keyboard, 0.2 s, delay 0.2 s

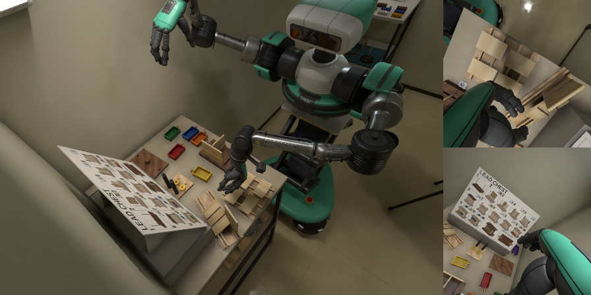R -165 373 678, 0 100 0, -67 0 -74, 96, tips 15 -12 123, 21 106 124, 4 106 125, -13 107 122, -28 104 102. L -62 748 419, -72 57 -40, -49 -82 -28, 21, tips 15 -29 124, 23 -64 126, 6 -65 125, -10 -40 66, -21 -39 59. Base. Camera 1672, -7 78 63, 100 9 0

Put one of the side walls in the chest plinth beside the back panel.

L> d1 f15 s5
